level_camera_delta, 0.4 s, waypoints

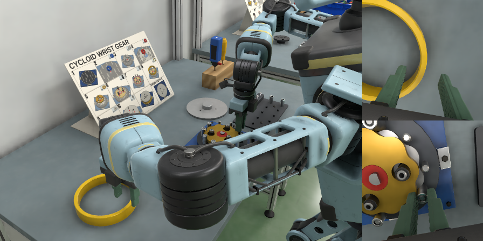R 201 626 929, 0 100 0, 54 0 84, 15. L -144 622 599, 0 100 0, 84 0 -55, 47. Base. Camera 688, 0 54 84, 100 0 0

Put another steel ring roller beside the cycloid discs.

R500500500500500500515 B500500500
